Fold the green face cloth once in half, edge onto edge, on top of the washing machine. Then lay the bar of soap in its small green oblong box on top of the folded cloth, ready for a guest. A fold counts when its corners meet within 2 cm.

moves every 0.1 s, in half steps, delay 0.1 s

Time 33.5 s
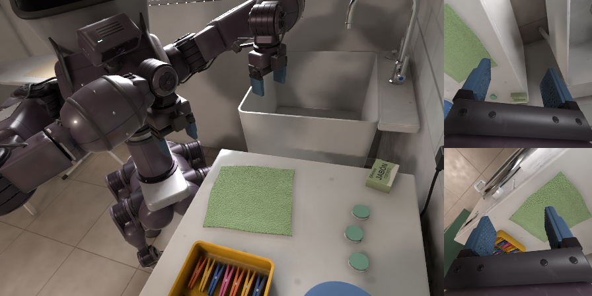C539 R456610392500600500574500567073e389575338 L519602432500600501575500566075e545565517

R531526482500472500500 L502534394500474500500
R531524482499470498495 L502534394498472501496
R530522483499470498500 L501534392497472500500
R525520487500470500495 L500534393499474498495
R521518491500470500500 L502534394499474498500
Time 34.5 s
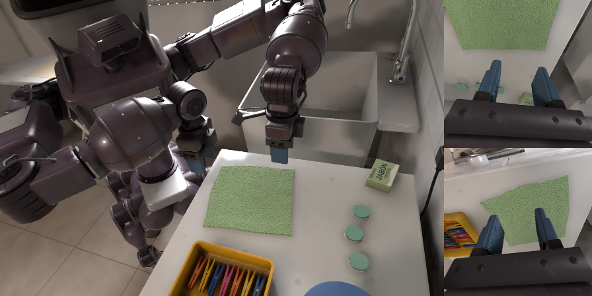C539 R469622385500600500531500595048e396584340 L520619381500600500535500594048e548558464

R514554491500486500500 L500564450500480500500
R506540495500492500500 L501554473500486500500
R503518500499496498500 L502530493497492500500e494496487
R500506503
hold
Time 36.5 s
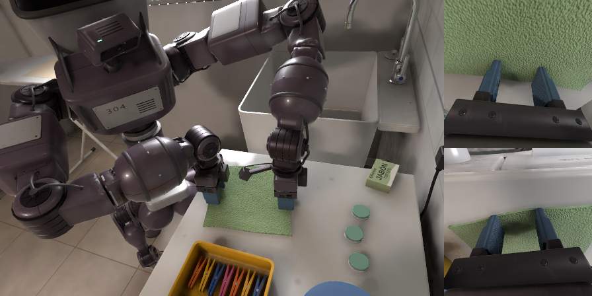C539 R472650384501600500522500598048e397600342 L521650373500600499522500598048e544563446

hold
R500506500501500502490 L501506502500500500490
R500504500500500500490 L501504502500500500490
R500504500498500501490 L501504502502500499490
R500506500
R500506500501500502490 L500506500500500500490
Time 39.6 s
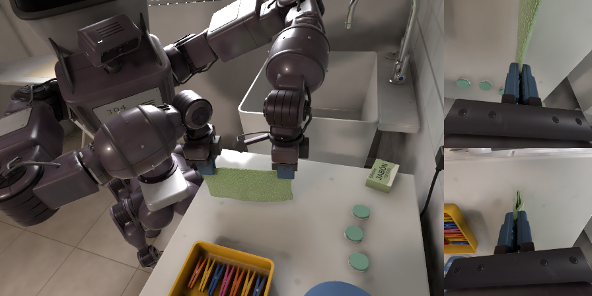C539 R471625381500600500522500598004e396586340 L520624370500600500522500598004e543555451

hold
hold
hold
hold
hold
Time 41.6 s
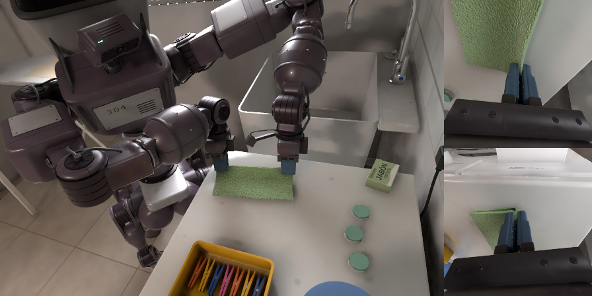C539 R477646405496598480521520596004e417593354 L525646393496598480522520595004e551562476

R501496504 L501496504
R501494504500500500540 L501494504500500500539
R501492504500500500529 L501492504
R501490504 L501490504
R501492504 L501492502
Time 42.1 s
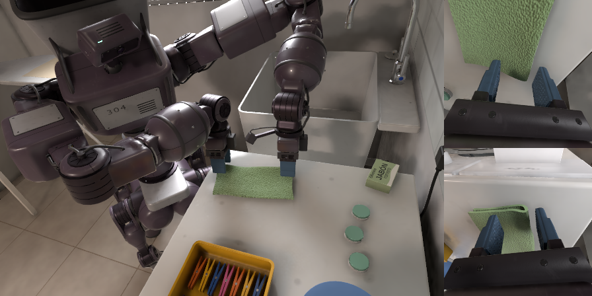C539 R477645406495598480521521596050e418593355 L526645395496598480522521595050e551562479

hold
hold
hold
R499492498 L500482500500498500500
R496484498 L503464500500496500506
R492468496 L519444495500492500500
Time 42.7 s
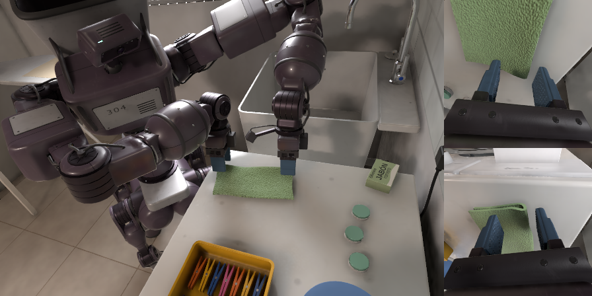C539 R477644407495598480521521596050e418592355 L526643395496598480521520596050e551562480

R488458495 L536438490501490502500
R483452488 L544452487504480502500
R476452486e479456481 L542476488507472502507
R466454481502500499500e470456476 L545494486507466502500
R460460476 L552498485507462502500
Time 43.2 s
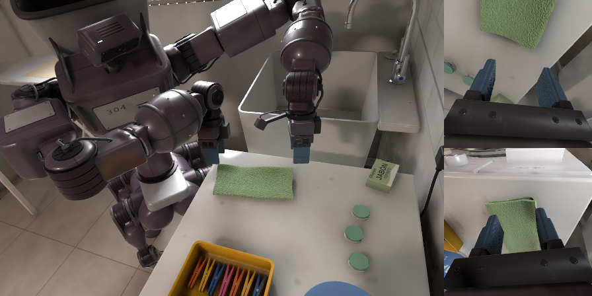C539 R473634404495598480521521596050e415585352 L534631393497598482507518598063e551560483

R453468474507500499500 L564500483510460502500
R447472471512500498500 L574500480508460501506
R442476468512500498500 L580500477507462502500
R439476468509500498500 L580500477507462502500
R440476469509500498500 L580500477507460502500
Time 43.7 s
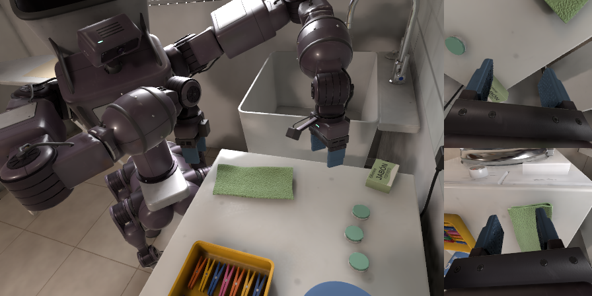C539 R461625397497599486521514597050e401580343 L551631388500599488473511596069e550559477

R441476466510502499500 L580500477507460502506
R441476466508502501500 L581502479508460501500
R439476468507500499500 L577500480508462501500
R440476469509500498500 L561500483507462502500
R442476468509500498500 L547504487507462502500
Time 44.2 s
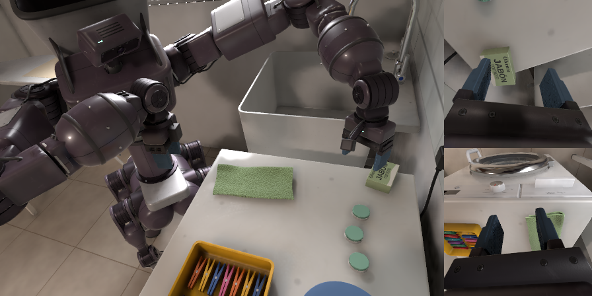C539 R445619389499600493522507597050e382580335 L571631383501600495441504581075e549559465

R447480471507500499500e426490486 L546520490506472501500
R455484475506500501500 L548536491503482500500
R470488483 L535544495503490500500
R481492490503500500500 L516540500502494499500
L504524502
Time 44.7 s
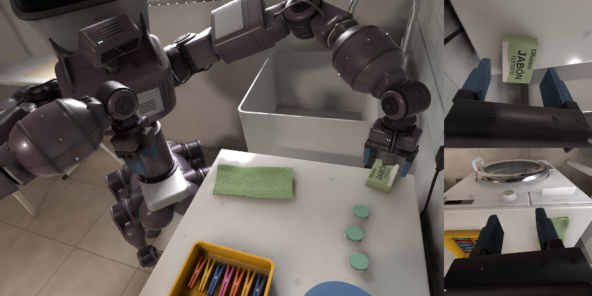C539 R433614382500600499522501597050e364578331 L583637380500600500424500565075e547563455

R496498498
L500502500
hold
L500502503500498500500
L504506507500496500500
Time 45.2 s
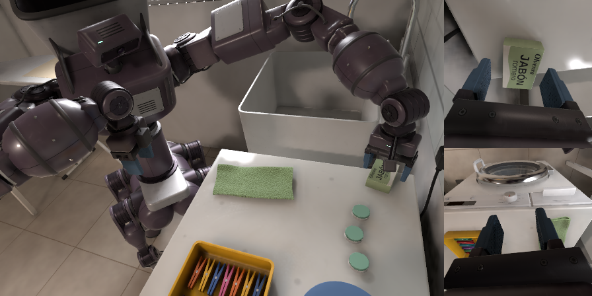C539 R432613382500600500522500597050e362578331 L583640381500600500424500565075e547564454

L504512515500494500500
L503524513500494500500
L502530509
L501530504500498500500
L501522502500498500473
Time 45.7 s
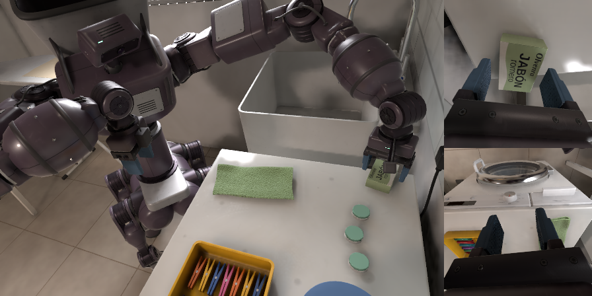C539 R432613382500600500522500598050e363578331 L584644383500600500421500562075e548565455

L500514500
hold
hold
hold
L500500500
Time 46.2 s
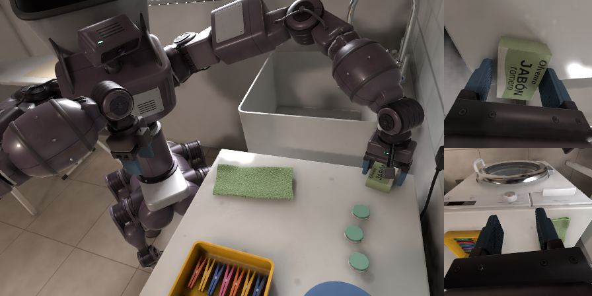C539 R432613382500600500522500598050e363578331 L584648383501600500421500561064e548566454

hold
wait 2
L500484500500500500490
L497464500
L480440501498506501500
L460434505500514500500
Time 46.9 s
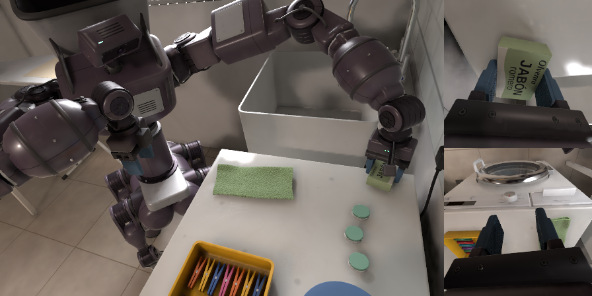C539 R432614382500600500522500597050e363578331 L584645383501600500421500561055e548565455

L445454506500526500500
L434482505501534502500
L416500508501538502500
L397500508500538500500
L387496511500538500500
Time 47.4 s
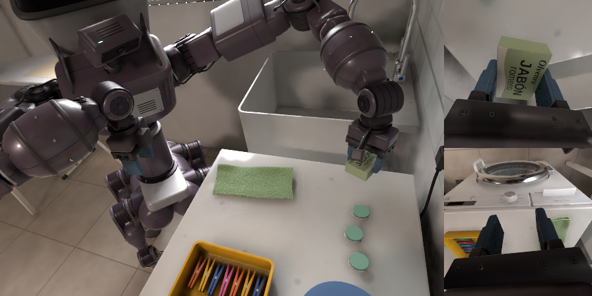C539 R432614382500600500522500597050e363578331 L569636384500600500437500578055e548559464

L384498511501538502500
L384502511501538502500
L384502511500540503500
L384498511498540501500
L384498511500538500500
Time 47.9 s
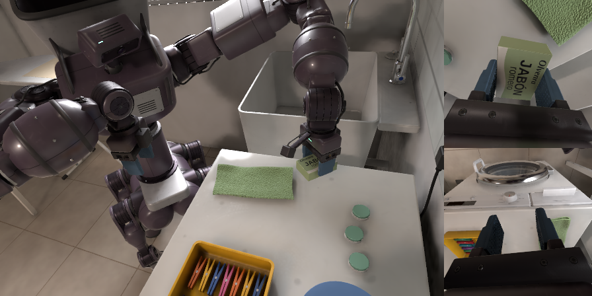C539 R432614382500600500522500598050e363578331 L540636387500600500467500594055e548556467

L386500510500538500500e491492474
L388500510501538502500e490492469
L404500510501538502500e490492469
L421500506500538500500
L436512504500532500500
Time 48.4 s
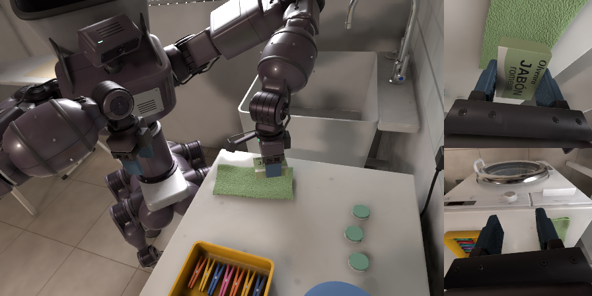C539 R432613382500600500522500598050e363578331 L511635389501600500501500600055e546553461

L446524504501522502500
L464538504501516502500
L481542503500512500500
L494538502
L498524501
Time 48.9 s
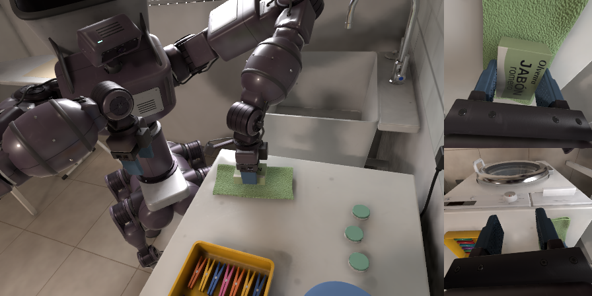C539 R432614382500600500522500597050e362578331 L499642390501600500522500598055e543553452

L500512500
hold
hold
hold
L500502500500500500519
hold
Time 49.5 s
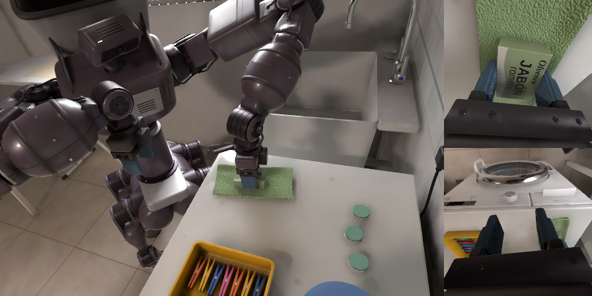C539 R432614382500600500522500598050e362578331 L499646390501600500522500598055e543554450

hold
hold
hold
hold
L500492500
L500478500
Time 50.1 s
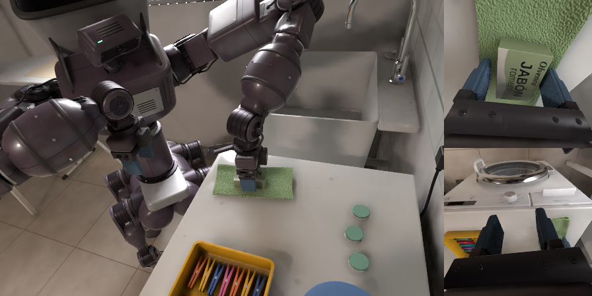C539 R432613382500600500522500598050e362578331 L499646390501600500522500598074e543554450

L501454502
L501432504e509486539
L504418515
L507416530
L512418545
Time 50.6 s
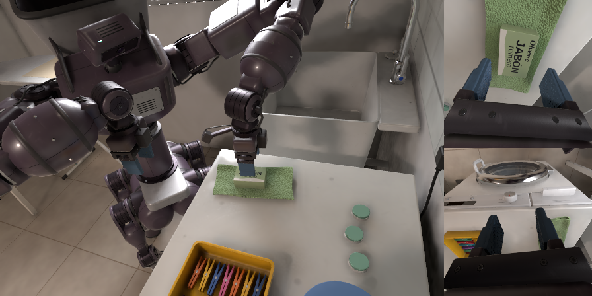C539 R432613382500600500522500598050e362578331 L500631393501600500522500598074e544551458

L515422555
L514436554
L511454541
L505474522
L502490509
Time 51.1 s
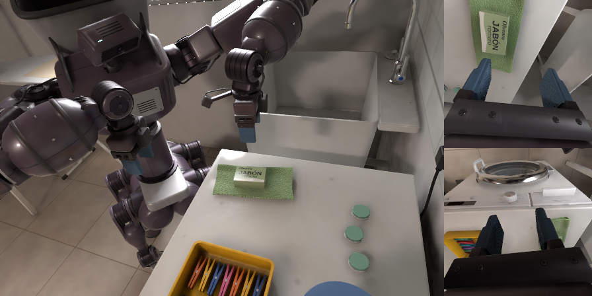C539 R432613382500600500522500597050e362578331 L503614404501600500522500598074e547551476

hold
hold
hold
hold
hold
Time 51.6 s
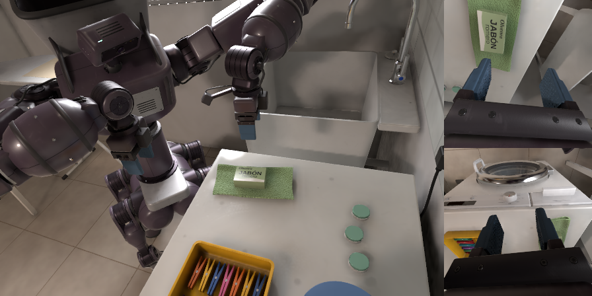C539 R432613382500600500522500598050e362578331 L503613405501600500522500598074e548552478

L500500500
hold
hold
